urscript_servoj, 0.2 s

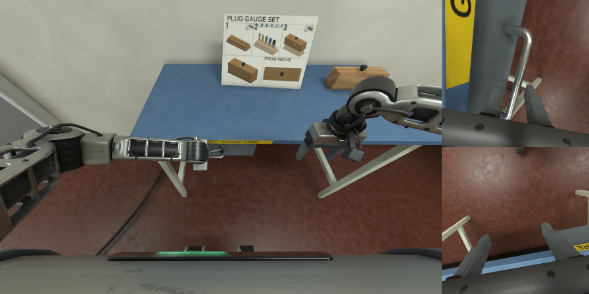R joints 84 71 -96 123 -99 81 -127, 354 -287 937, 1 -1 -100, 1 100 -1, 80. L joints 60 26 -102 98 28 -69 1, 446 70 783, 47 -1 -88, -88 0 -47, 30. Torso joints 456. Base. Head 0 54. Camera 113 0 1319, 58 0 -81, 0 -100 0
servoj([1.4590, 1.2455, -1.6813, 2.1423, -1.7291, 1.4100, -2.2147]) # right
rq_move(70) # right
servoj([1.0485, 0.4534, -1.7725, 1.7185, 0.4957, -1.2008, 0.0097]) # left
rq_move(186) # left
set_torso([0.456])
set_base([0.000, 0.000, 0.0000])
set_head([-0.0022, 0.9491])

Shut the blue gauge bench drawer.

servoj([1.0700, 0.4788, -1.7579, 1.8107, 0.5103, -1.2662, 0.0225]) # left
set_head([-0.0051, 0.9476])
